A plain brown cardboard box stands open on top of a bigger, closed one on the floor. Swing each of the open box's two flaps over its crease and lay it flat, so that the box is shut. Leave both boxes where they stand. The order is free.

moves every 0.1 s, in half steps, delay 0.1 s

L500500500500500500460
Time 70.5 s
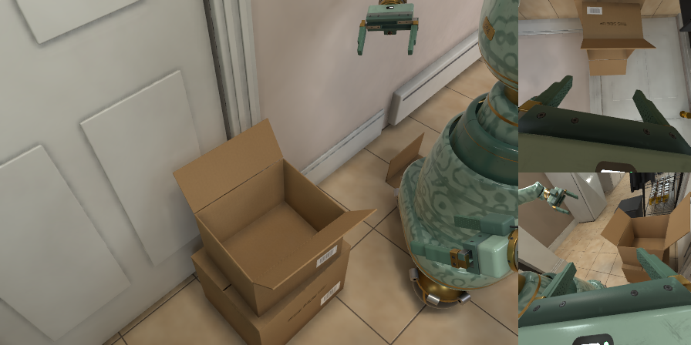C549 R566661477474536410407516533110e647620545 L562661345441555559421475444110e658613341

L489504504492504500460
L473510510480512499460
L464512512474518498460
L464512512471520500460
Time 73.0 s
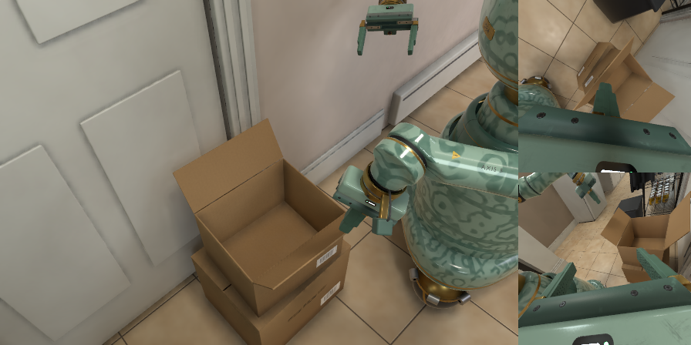C549 R566661477474536410407516533110e647620545 L526674358467594505413467537000e615620338

R502512500e488500524 L502514500e500514500
R502526500e482506533 L500526500500500498500e498526498
R500538500e481516530 L500538500e497534495
R500546500500500498500e480524524 L500548500e499538496
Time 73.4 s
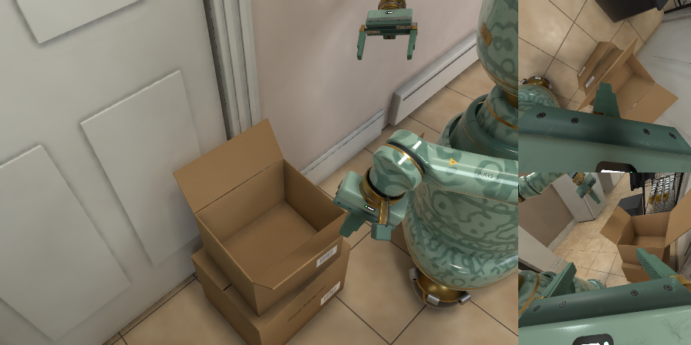C549 R566666477474536411407516533110e645621549 L527679358468594506413468537000e615624338

R502550500e481528518 L502552500e498540498
R502544500e486528515 L502546500e498538498
R500540500e489528514 L500538500e499536496
R500540500e489528512 L500538498e497536495
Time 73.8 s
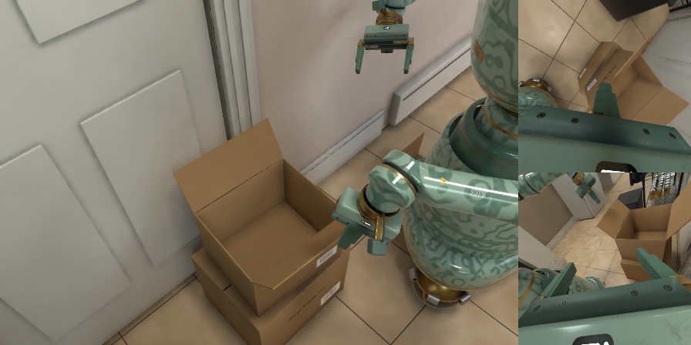C549 R566677477474537411407517533110e641627553 L527690358468595505413468537000e614632337

R502540500498500500500e489530512 L500540498e497538495
R502538500e489530512 L500540500e497538495
R500540500e489530512 L502540500e497538495
R500538500e489530512 L500538500e497536495
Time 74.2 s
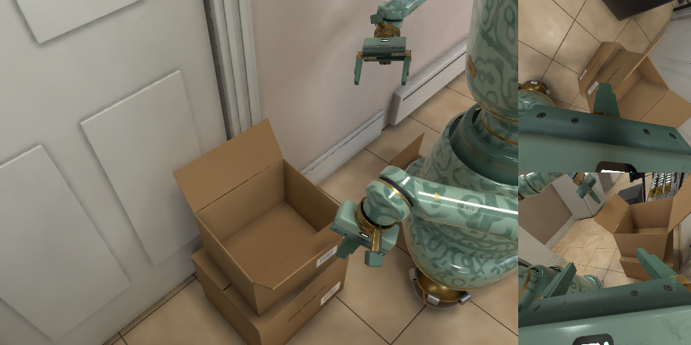C549 R566686477475536410407517533110e639634556 L527699358468595506413468537000e614641336

R500538500e490530510 L500538500e497536495
R500540500e490530510 L500538500e497536495
R500536500e489528512 L500536500e497534493
R500536500e487528511 L500536500e497534493
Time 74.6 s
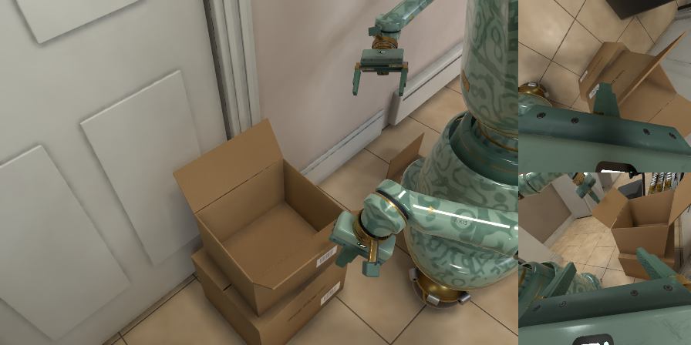C549 R566695477475536410407517533110e636640558 L527707358468595505413468537000e614649335

R500534500e487526513 L500534500e497534493
R500524500500500502500e486520517 L498524500e498530489
R500512500e488508516 L500510500500500502500e498516491
hold
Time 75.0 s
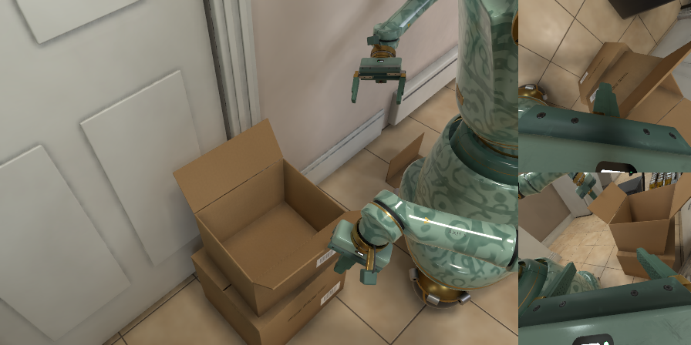C549 R566701477474536410407516533110e633646562 L526714358468594505413468537000e613656333

hold
L500502500
hold
hold
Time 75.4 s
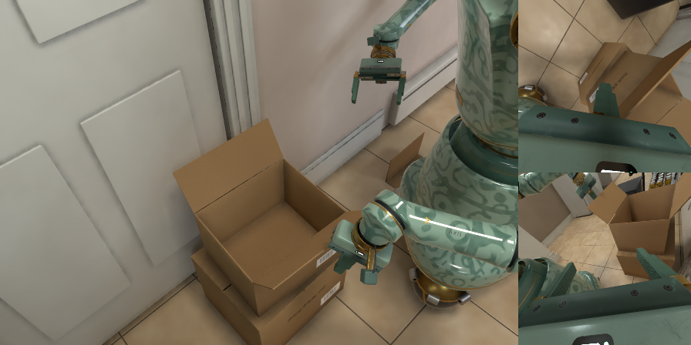C549 R566701477474536410407516533110e632646562 L526714358467594505413467537000e613656332

L489498514502500500500
L477496530
L477488530502500500500
L482478525504502501500
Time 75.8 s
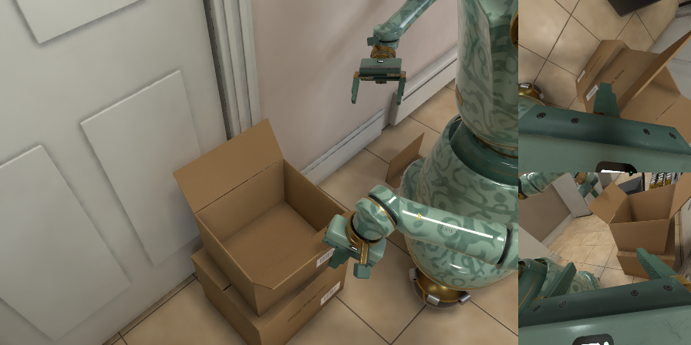C549 R566701477474536410407516533110e632646562 L523713362467594506413467537000e610658334

L482472525
L477470528
L474468533502500498500
L468466540
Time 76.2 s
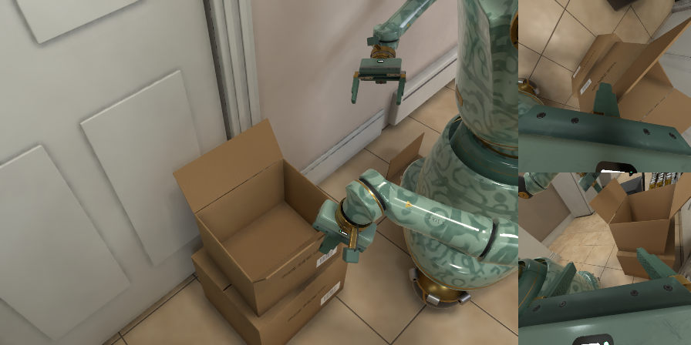C549 R566701477474536410407516533110e632646562 L518706369467594508413466537000e603660337

L462470549500500500500
L457476554498500502500
L453486561498500502500
L453498563496498501500
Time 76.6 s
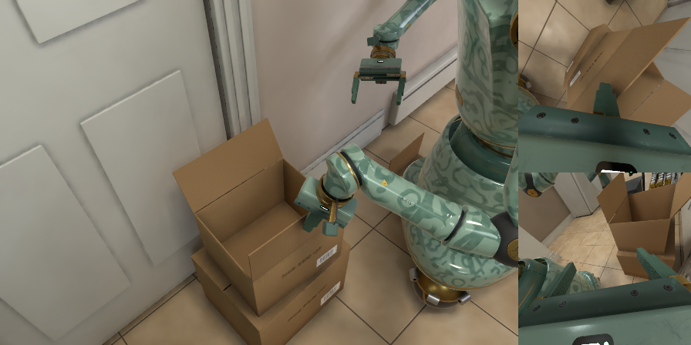C549 R566701477474536410407516533110e632646562 L510701379467594508414466537000e594663342

L453516561
L456530558498500502500
L462542551498500502500
L469552544
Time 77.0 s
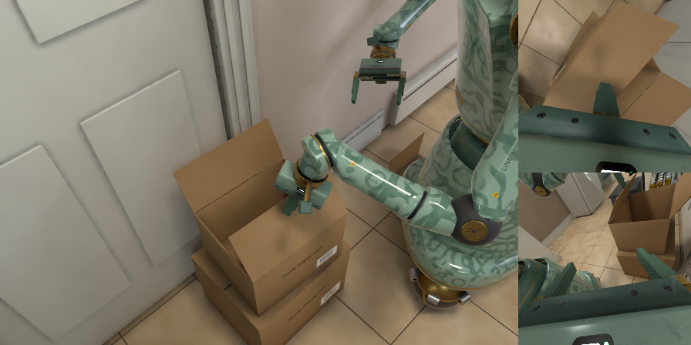C549 R566701477474536410407516533110e632646562 L500706392467594505413467537000e582666355

L476560534
L484558523502500502500
L493546513
L497534505
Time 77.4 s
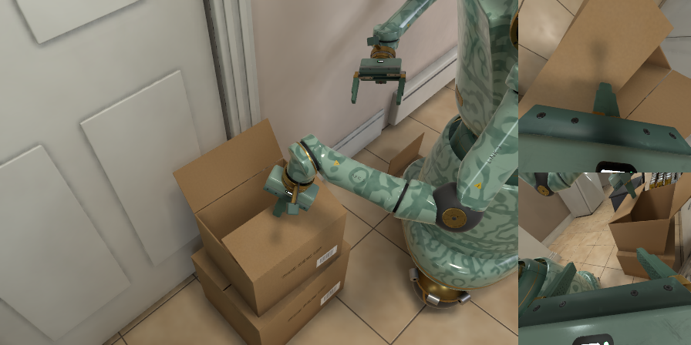C549 R566701477474536410407516533110e632646562 L495718399467594505413467537000e578668363

L500522500
L500516500
L502512500
L502510500
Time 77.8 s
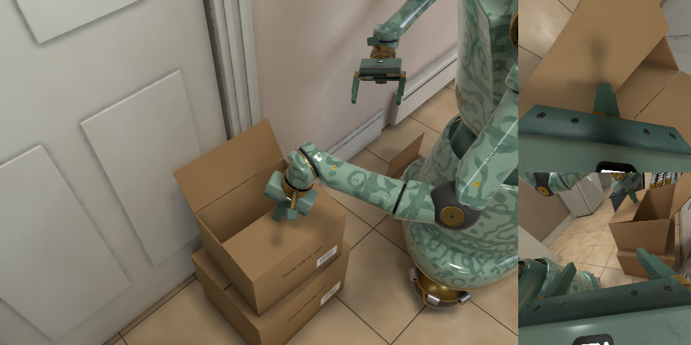C549 R566701477474536410407516533110e632646562 L494723399466594505413467537000e577668364

hold
L500502500
hold
hold
L497476503500504500500
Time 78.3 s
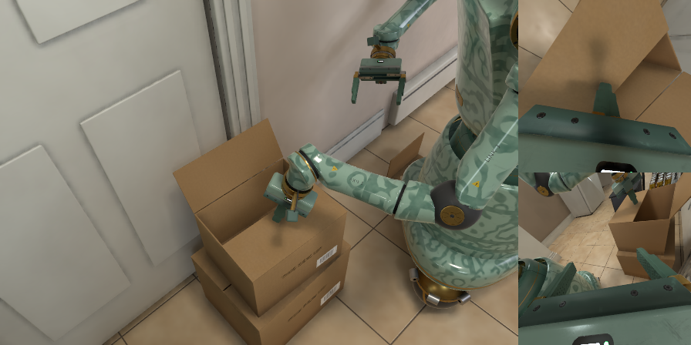C549 R566701477474536410407516533110e632646562 L494724399466594505413467537000e577668364

L491450512498508502500e487494495
L482436525497512503500
L473436539497514503500
L458438558497520503500
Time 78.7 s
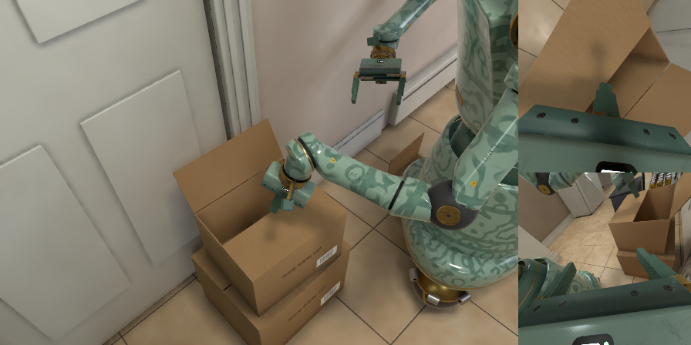C549 R566701477474536410407516533110e632646562 L492715402465594506416466542000e575667364

L451444573497524505500
L445444580500528510500
L442444583503528513500
L442446583509528516500
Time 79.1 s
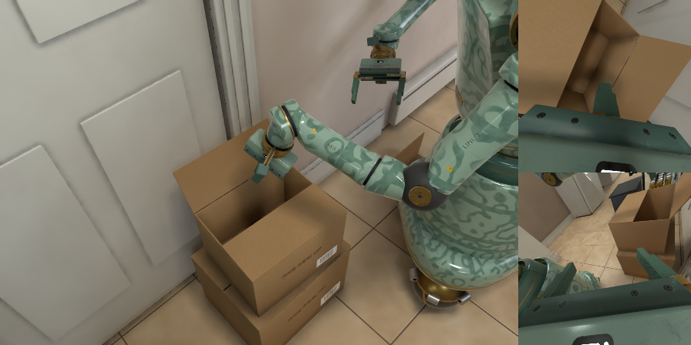C549 R566701477474536410407516533110e632646562 L482703417462592511427463557000e563663373

L442448585512526519500e455468529
L441454587513524517500
L443462581513518515500
L450480569510510510500
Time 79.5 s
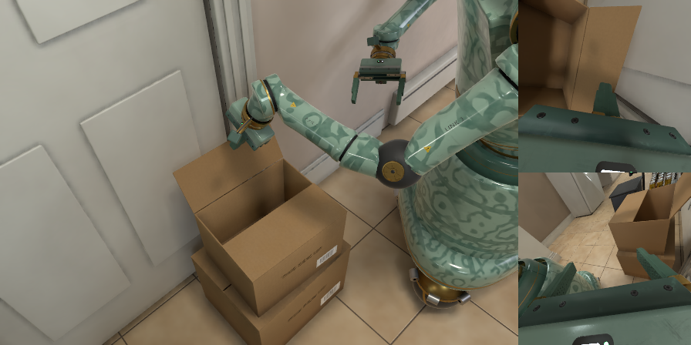C549 R566701477474536410407516533110e632646562 L469692436455586525444451567000e552655382

L461498553507504506500
L473520537
L483540523502502500500
L491552510
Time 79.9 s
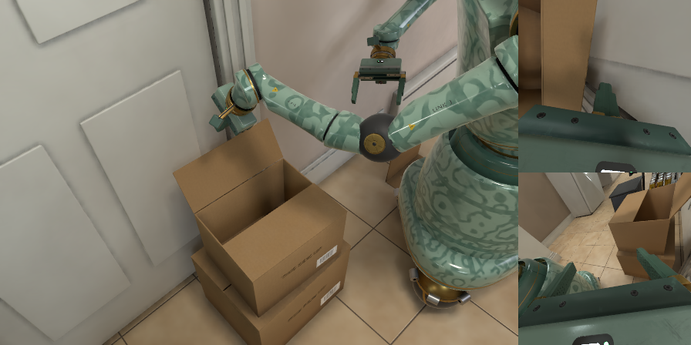C549 R566701477474536410407516533110e632646562 L460691449452582531450445567000e546649392

L500554500
L508542492
L512524482
L518502473500498502500
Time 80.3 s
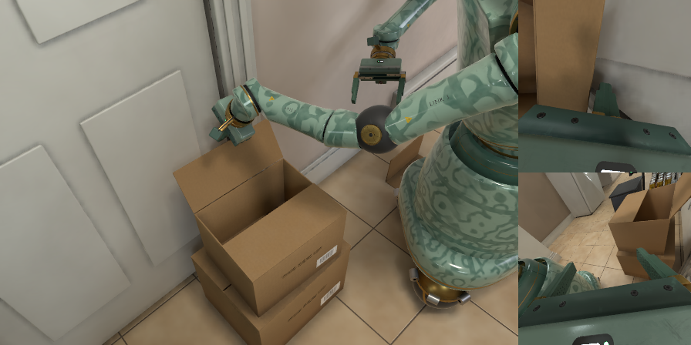C549 R566701477474536410407516533110e632646562 L459702450453582532450445567000e546648395

L526486465498498500500
L535488453495498497500
L543492444491498494500e525526446
L550502435486500491500
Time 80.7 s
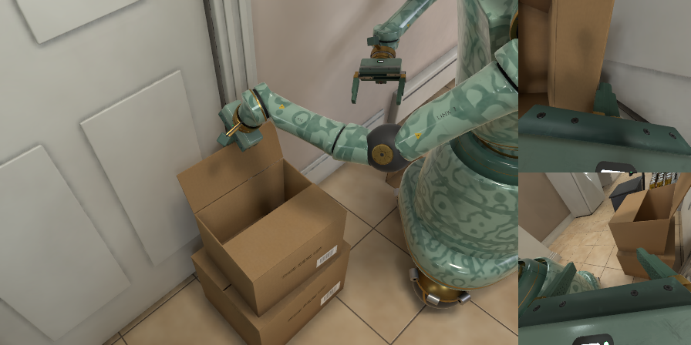C549 R566701477474536410407516533110e632646562 L464700443452583530450446568000e551654387

L553514430482500488500
R500498500 L553524428480498487500
L553534430480498487500
L547546437482498490500
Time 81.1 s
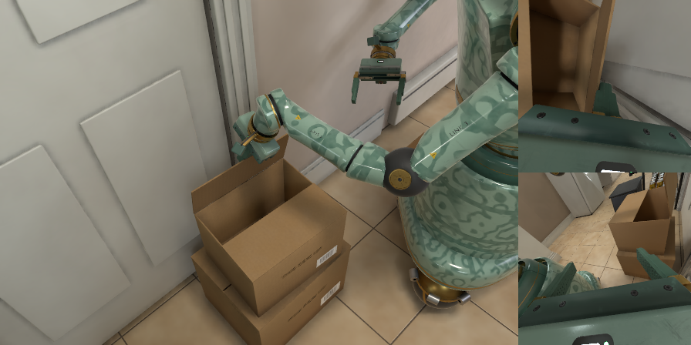C549 R566701477474536410407516533110e632646563 L477702426460590518445460574000e559660374

L543554444486500491500
L537562453491500494500
L526564467495500497500
L517554479
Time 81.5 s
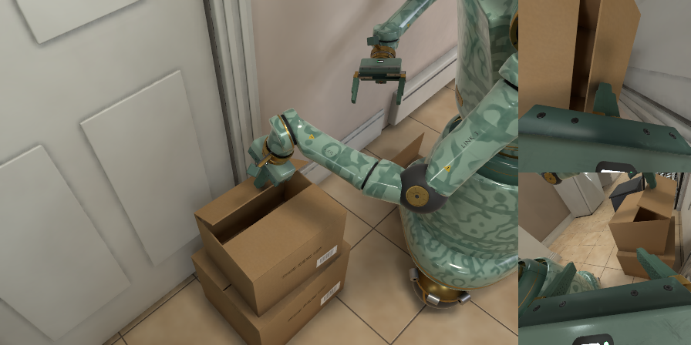C549 R566701477474536410407516533110e632646563 L485713416464593511443469576000e564663369

L509536490
L505526495
L502516498
L502512498
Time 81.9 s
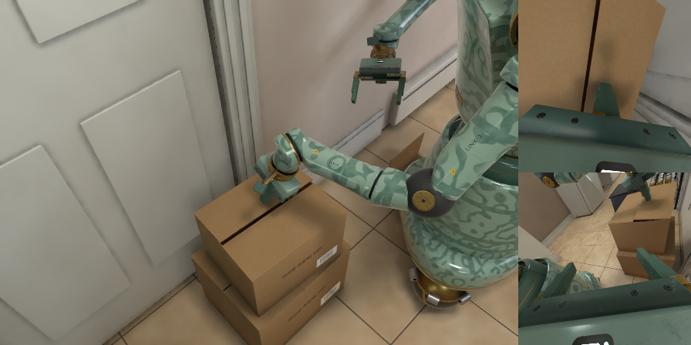C549 R566701477474536410407516533110e632646563 L487722413465593509443471577000e567664369

L502510498
hold
hold
L502480498e496496491
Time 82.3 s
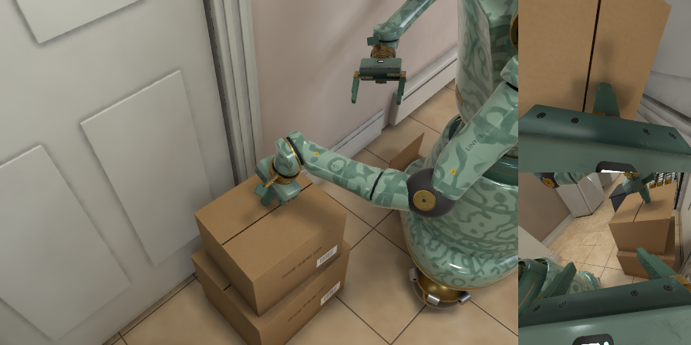C549 R566701477474536410407516533110e632646563 L487724413465593510443471577000e567664369

L507454497498500500540e500496484
L517426496500500500540e509498477
L533414491500498500540e517502471
L550414487500498502540
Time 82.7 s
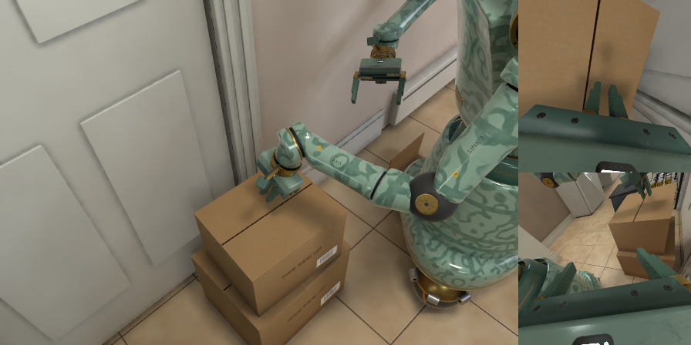C549 R566701477474536410407516533110e632646562 L489715412465593509443471577030e568664365

L565420484500500500540
L574430482500500500540
L576442480500500500530
L568458483
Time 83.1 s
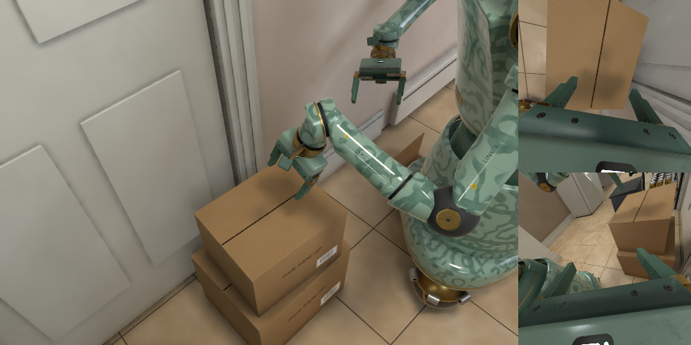C549 R566701477474536410407516533110e632646563 L503698409464593509443470577108e575665358

L552472487
L528486494
hold
L502498498
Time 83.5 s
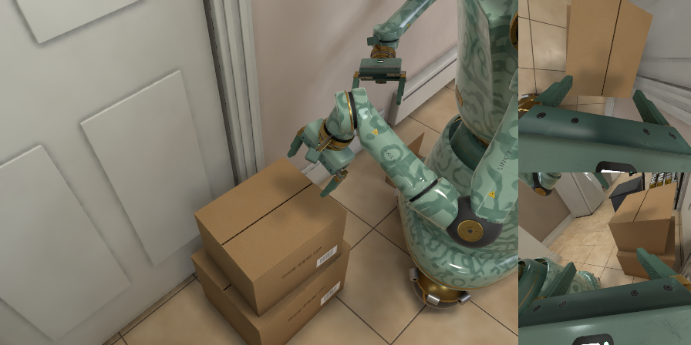C549 R566701477474536410407516533110e632646563 L514691406464593509443470577110e581666353

L500498500500500500500
hold
hold
hold
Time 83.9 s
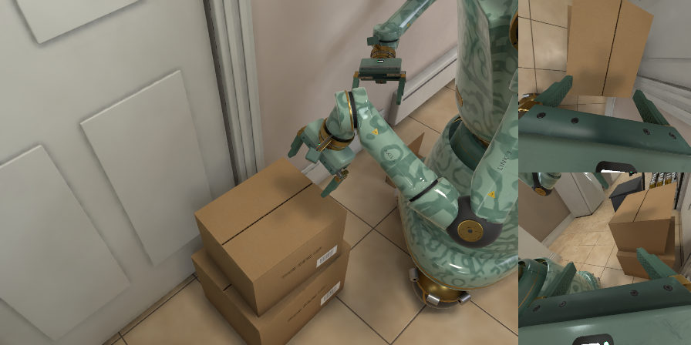C549 R566701477474536410407516533110e632646563 L514691406464593509443470577110e581666353

hold
hold
hold
hold
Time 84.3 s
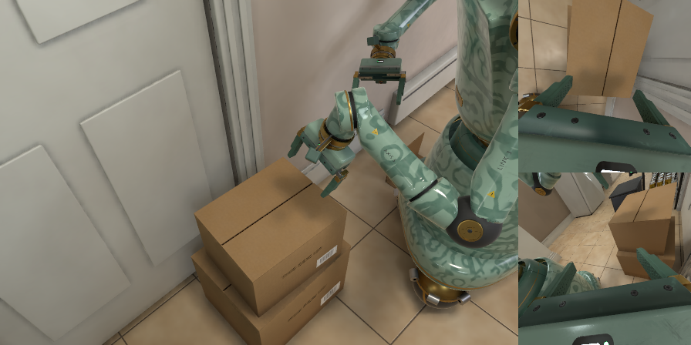C549 R566701477474536410407516533110e632646563 L514691406464593509443470577110e581666353

done
